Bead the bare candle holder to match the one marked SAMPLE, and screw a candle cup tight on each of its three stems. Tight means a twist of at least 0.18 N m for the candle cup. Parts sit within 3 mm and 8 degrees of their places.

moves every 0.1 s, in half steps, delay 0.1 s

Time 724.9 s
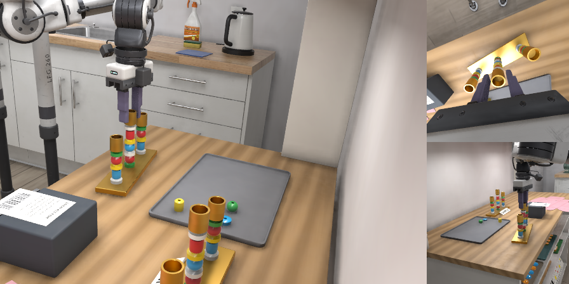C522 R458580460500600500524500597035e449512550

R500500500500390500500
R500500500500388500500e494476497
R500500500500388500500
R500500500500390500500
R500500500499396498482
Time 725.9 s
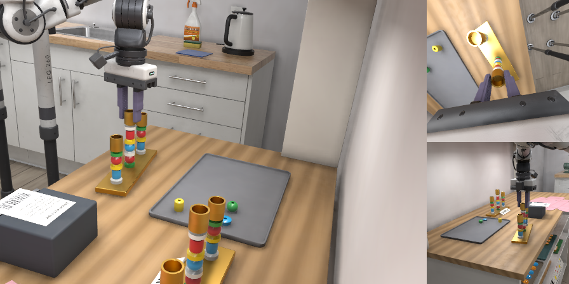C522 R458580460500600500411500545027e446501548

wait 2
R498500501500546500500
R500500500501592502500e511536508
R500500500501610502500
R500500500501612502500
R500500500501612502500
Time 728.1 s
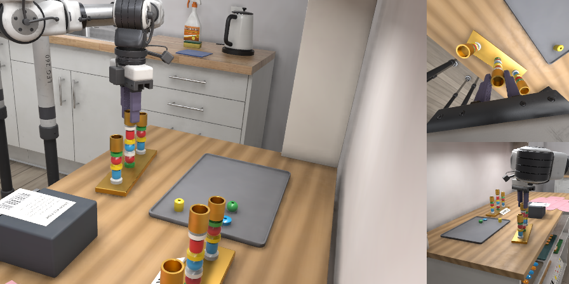C522 R458580461500600499547499412027e451528551

R497500499501610502500
R497500499503610501500
R497500499503612501500e506520494
R497500499503612501500
R497500499503612501500
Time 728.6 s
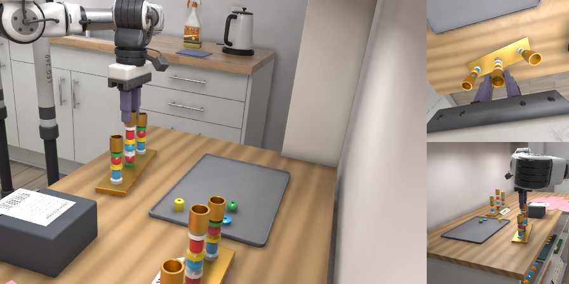C522 R458580460500600499448499414027e452534551

R498500501503604501514
R498500501503568501508
hold
R500500500502490499500
R500500500502472499500
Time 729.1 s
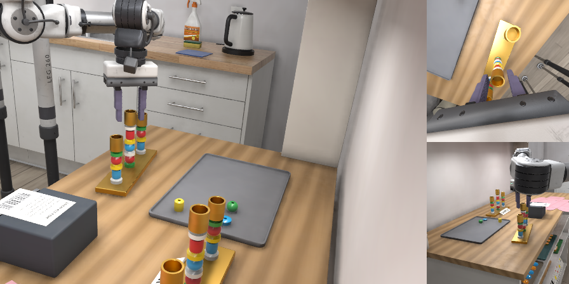C522 R458580460500600500409500459035e452535550

R500500500500464500500
R500500500500462500500
R500500500500462500500
R500500500500458500500
R500500500500434500500
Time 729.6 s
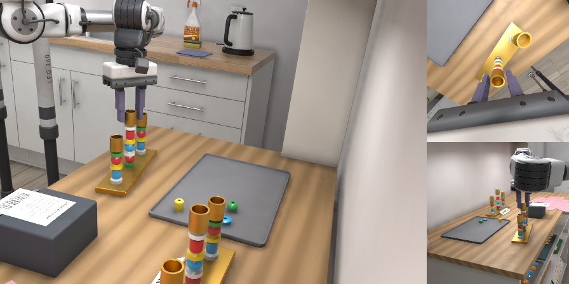C522 R458580460500600500428500431035e452533550

R500500500499406498500e498490501
R500500500499392498500
R500500500500390500500
R500498500498388501500
R500500500499388498500
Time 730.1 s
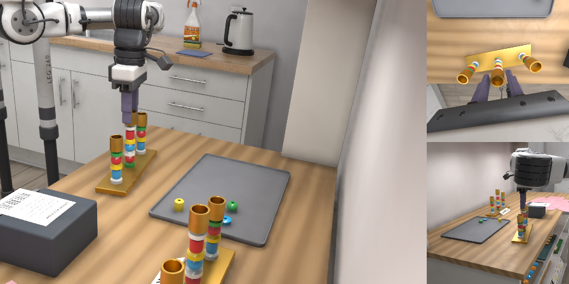C522 R458580460500600500510500400035e452529551

R500500500499390498500
R500500500500390500500e498486501
R500500500498388501500
R500500500499388498500
R500500500499390498500
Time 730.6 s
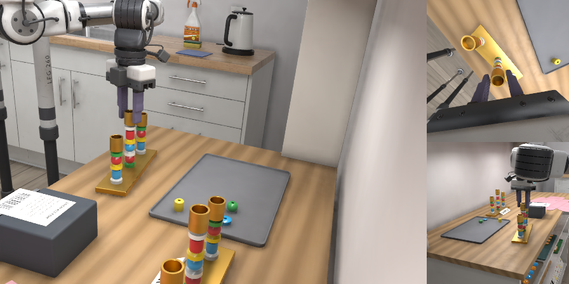C522 R458580460500600500591500458035e451523551

R500500500499390498500
R500500500500390500500e497482504
R500500500498390501500
R500500500499388498500
R500500500499388498500
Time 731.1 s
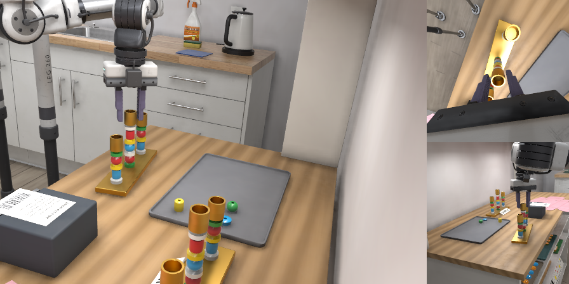C522 R458580460500600500583500556035e450517551

R500500500500390500500
R500500500500390500500
R500500500499390498500e495478498
R498498501499390498500
R500498500500388500500
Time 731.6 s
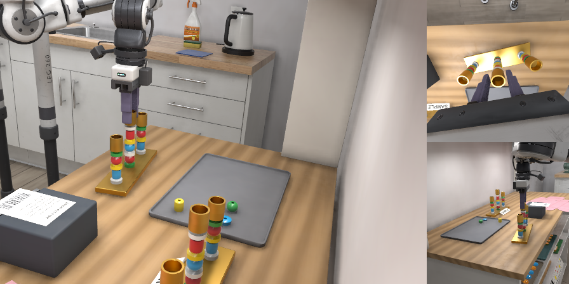C522 R458580460500600500494500600035e449510550

R500500500500388500500
R500502500499390498500
R500500500499396498482
R500498500498432501500
R500500500498474501500
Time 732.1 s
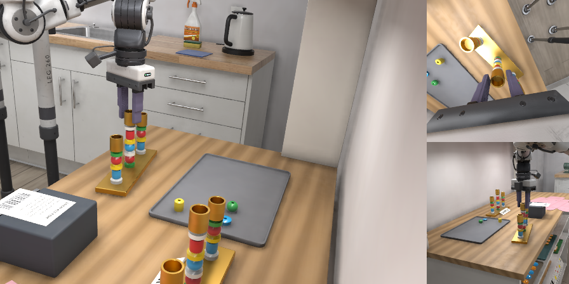C522 R458580460500600500413500550035e446502548

R500500500500494500500
hold
hold
hold
hold
R500500500500546500500e506522506
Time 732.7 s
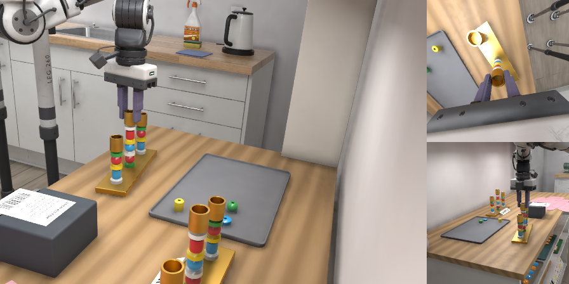C522 R458580460500600500411500545027e446502548

R500502500500592500500
R500502500500608500500
R500502500500608500500
R500502500501610502500
R500502500503610501500
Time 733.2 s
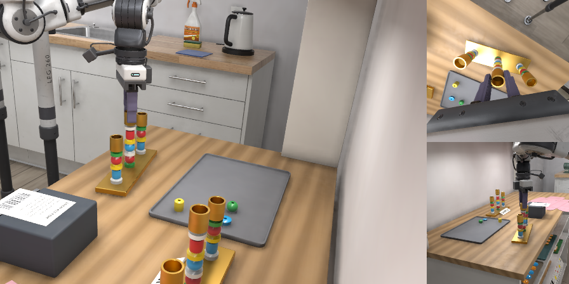C522 R458580460500600499484501599027e448510550

R500502500503610501500e510532501
R500500500503610501500
R500500500501608502500
R500502500500608500500
R499500498500610500500
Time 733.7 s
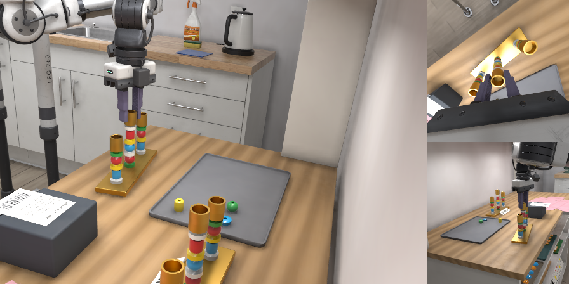C522 R458580461500600499575500566027e450518551

R499500498502610499500
R499500498502610499500
R499500498502610499500e506526499
R499500498500610500500
R499500498501608502500
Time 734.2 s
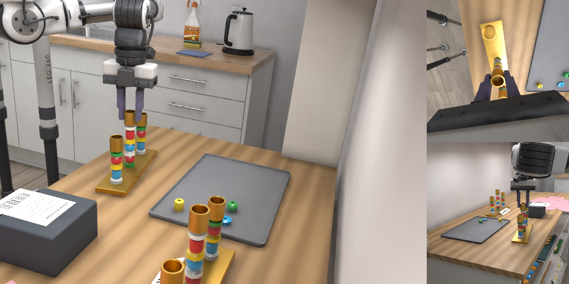C522 R458580461500600499595500470027e451524551

R499500498501608502500
R499500498501610502500
R499500498501610502500
R497500499501602502514
R497500499501566502508
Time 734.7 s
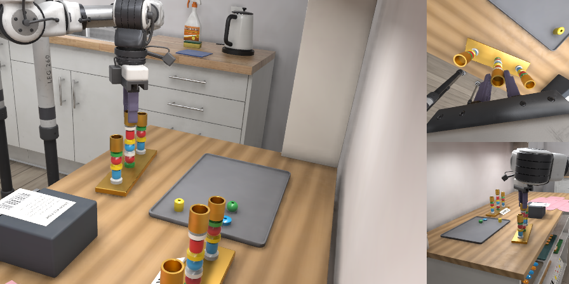C522 R458580461500600499526499404027e451529551

R497500499501520502500
R500500500502464499500
R500502500500420500500
R500500500500400500500e499492503
R501500502500394500500
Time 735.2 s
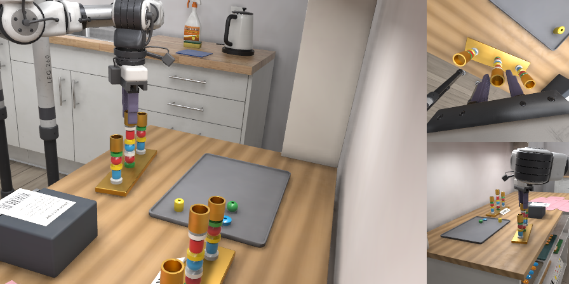C522 R458580460500600500560500420035e451527551

R500500500500396500500
R500500500500396500500
R500500500499396498500
R500500500499396498500
R500500500500396500500
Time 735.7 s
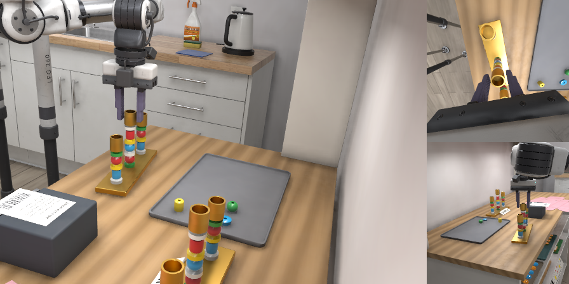C522 R458580460500600500600500505035e451522551

R500500500500402500482
R500500500499438498500
R500498500499474498500
hold
R500500500
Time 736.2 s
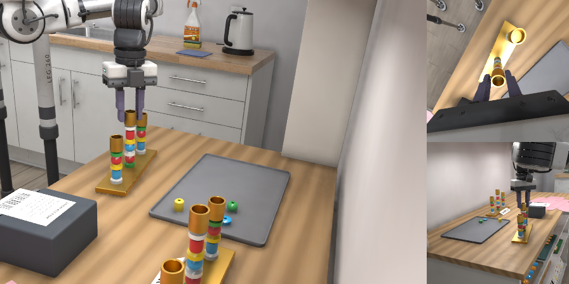C522 R458580461501600500586499551027e450519551

hold
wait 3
R499500498501536502500
R499500498501570502500
R499500498501584502500
R500500500500586500500
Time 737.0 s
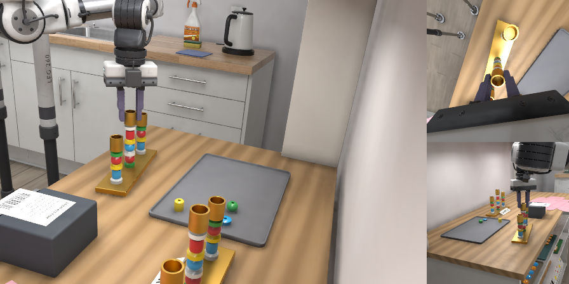C522 R458580461501600500598499521027e451521551

R499500498501586502500e504522500
R499500498501586502500
R499500498501588502500
R499500498501586502500
R499500498501580502500
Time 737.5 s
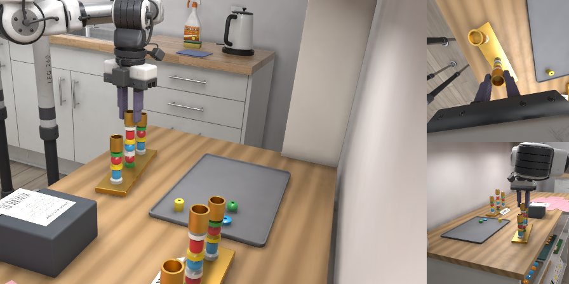C522 R458580461501600500583499444027e451526551

R499500498501572502500
R499500498501560502500
R499500498501550502500
R499500498501540502500
R500500500501530502500
